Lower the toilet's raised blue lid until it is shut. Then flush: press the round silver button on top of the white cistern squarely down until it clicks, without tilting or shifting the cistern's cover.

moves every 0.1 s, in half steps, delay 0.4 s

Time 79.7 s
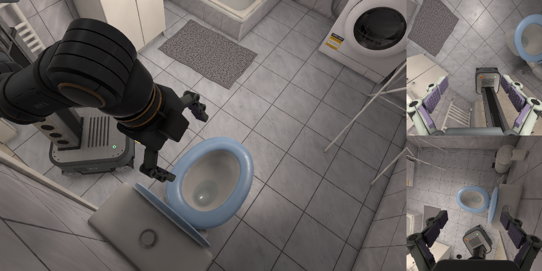C563 R494599290539592503452523415106e411594316 L496642499500600500512500401106e420613490

R483484480
hold
hold
hold
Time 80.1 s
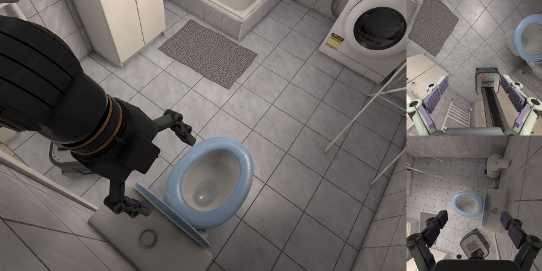C563 R488589276542591496448520417106e409587313 L496642499500600500512500401106e420613490

hold
hold
hold
R492496504
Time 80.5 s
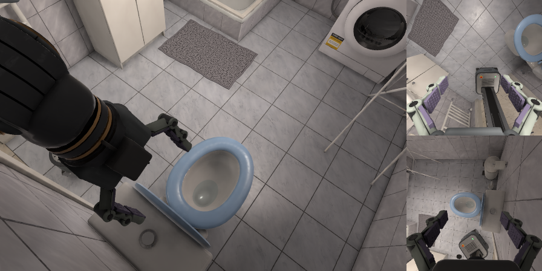C563 R487588274542591494447519417106e408586313 L496642499500600500512500401106e420613490

R492494506
hold
hold
R496498504
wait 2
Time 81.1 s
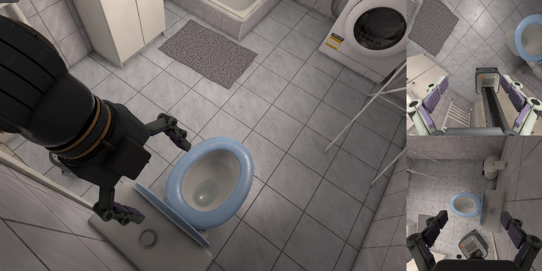C563 R486588274542591494447519417106e408586312 L496642499500600500512500401106e420613490

L498500502
R496504504e504508502 L498504502e502502500
R496512504e504514502 L496512502e502510500
R496520502e504524504 L496520502e502520500
R496528502e506532504 L496530502e502528500
R496536502e506540504 L498536502e504534500
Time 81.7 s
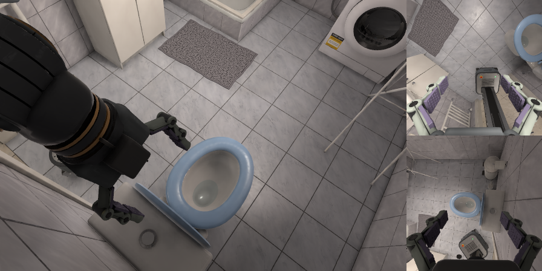C563 R486588274542591494447519417106e408586312 L496642499500600500512500401106e420613490

R496544504e506548504 L498544502e504542500
R496550504e504554502 L498550502e502548498
R496558504e500558500 L496560502e500552498
R496562502e496558498 L496564502e500554498
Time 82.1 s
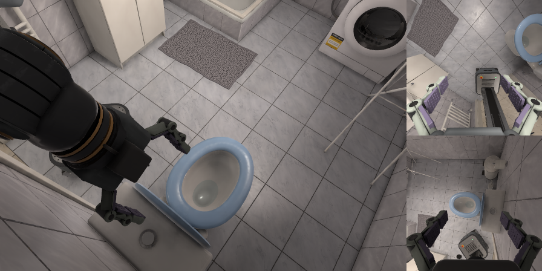C563 R486592274542591494447519417106e408589312 L496646499500600500512500401106e420616490

R496560502e496556498 L496560500e500552498
R496554502e500554500 L498554500e502548498
R496548502e504552502 L498548500e502546498
R496544502e508550504 L498546502e504546500
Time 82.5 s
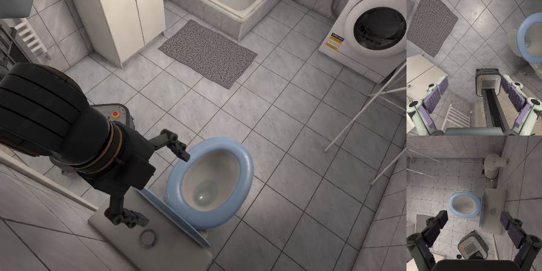C563 R486602274542591494447519417106e407598312 L496656499500600500512500401106e420624490

R496546504e506552504 L496546502e502546500
R496548504e504552502 L496548502e502548500
R496548504e504552502 L496548502e502548500
R496548502e506552504 L498548502e502546500
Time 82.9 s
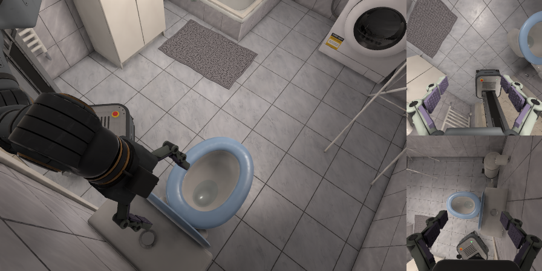C563 R486611274542591494447519417106e406607312 L496665498500600500512500401106e419634490

R496550502e506552504 L498550502e502548500
R496550502e506552504 L498550502e502548500
R496552502e502554502 L496554502e502550500
R496550502e504554502 L496552502e502548500
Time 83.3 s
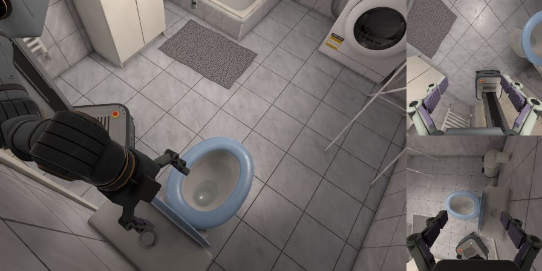C563 R486620274542591494447519417106e406616312 L496674499500600500512500401106e419642490

R496548504e504552502 L496550502e502548500
R496548504e504552504 L498548502e502546500
R496548504e506552504 L498548502e502546500
R496548502e506552504 L498548502e502548500
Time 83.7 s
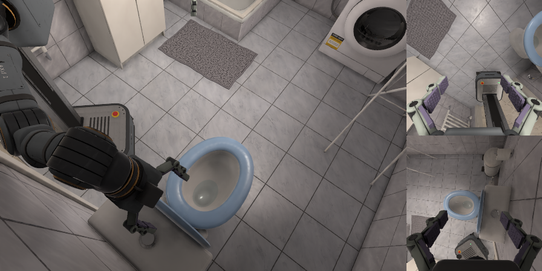C563 R486629274542591494447519417106e407625312 L496683499500600500512500401106e419651490

R496548502e506552504 L498548500e502548500
R496550502e504554502 L498550500e502550498
R498550502e504554504 L498550500e502550500
R498550502e506554504 L496550502e502550500
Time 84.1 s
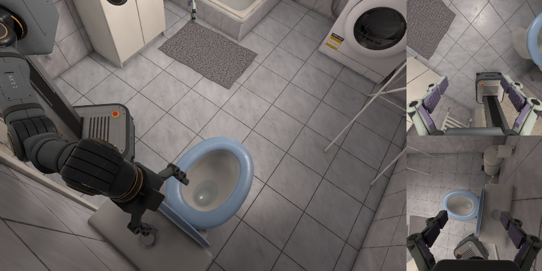C563 R486638274542591494447519417106e406634312 L496692499500600500512500401106e419660490

R498550502e504554502 L496552502e502550500
R496548504e504552502 L496550502e502548500
R496546502e504552502 L498550502e502546500
R496548502e504552502 L498548502e502546500
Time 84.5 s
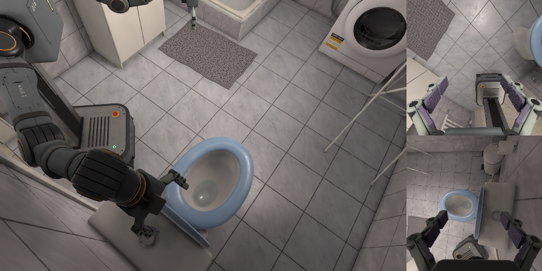C563 R486647274542591494447519417106e406643312 L496701499500600500512500401106e419669490

R496548502e506552504 L498548502e502546500
R498550504e504554502 L498548502e502548500
R496548502e504552502 L498548500e502548500
R496548502e504552502 L498548500e502548500
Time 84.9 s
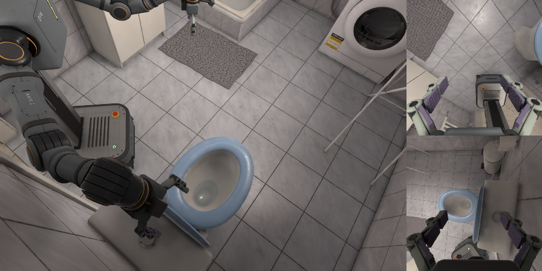C563 R486655274542591494447519417106e407652312 L496710499500600500512500401106e419678490

R496548502e504552502 L498552500e502550500
R498550502e504554502 L498552502e502550500
R498550504e504554502 L498552502e502550500
R498550502e504554502 L498550502e502550500
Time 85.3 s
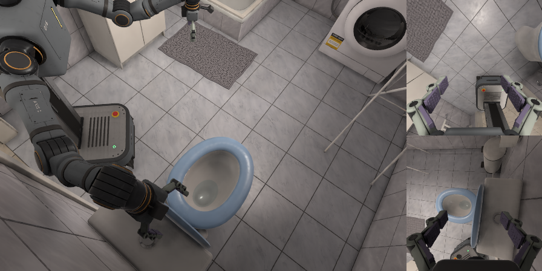C563 R486664274542591494447519417106e407660312 L496718499500600500512500401106e419687490

R496550502e504554502 L496550502e502550500
R496550502e504554502 L496550502e502550500
R496548502e506552504 L498548500e502550500
R498544502e510550506 L498544500e504548500
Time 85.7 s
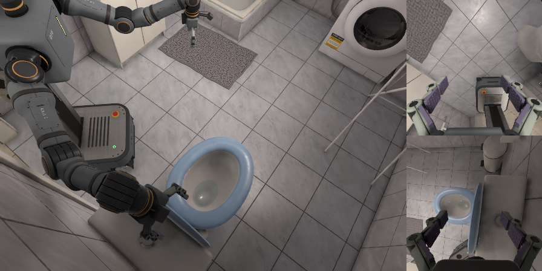C563 R486673274542591494447519417106e407669312 L496727499500600500512500401106e419695490

R498536502e514546508 L498538500e504544500
R498528502e510538506 L498530502e504534500
R498520504e506526504 L498522502e502524500
R496512504e504516502 L498512502e502512500
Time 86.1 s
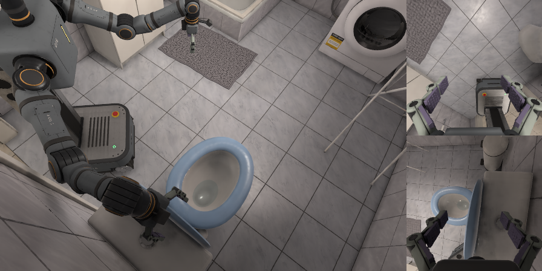C563 R486682274542591494447519417106e407678312 L496736499500600500512500401106e419705490

hold
hold
hold
R506498512498500502460
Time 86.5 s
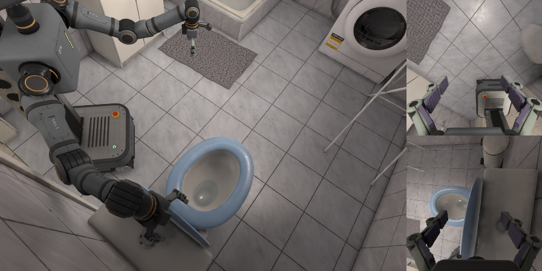C563 R486687274542591494447519417106e408685312 L496741499500600500512500401106e420711490

R511496522494500504460
R519496533494500506460
R521496537492500504500
R523498541494498502460
R525500543492498500460
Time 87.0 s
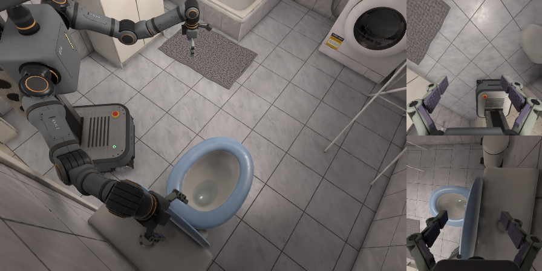C563 R486688275541591494447519417106e408686313 L496742499500600500512500401106e420712490

R525498549492496498463
R529498555490494494485
R528498563488492492500
R530500569486492490500
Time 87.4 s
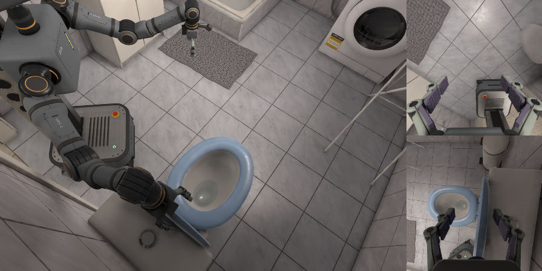C563 R490688280539592490447514416075e413687316 L496742499500600500512500401106e420712490

R532502577484490488500
R536506583482488486509
R542512591478484483500
R546518597474482481510
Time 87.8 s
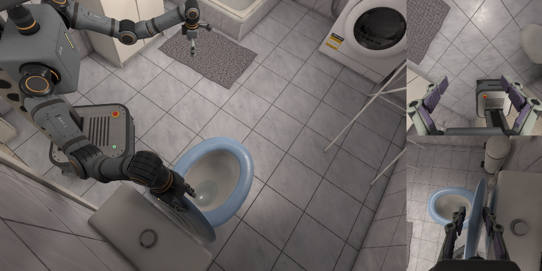C563 R495688289542590486450510414038e415691319 L496742499500600500512500401106e420712490

R549526605470478481500
R549532607468474481510
R547540605468472481500
R543546601468470483509
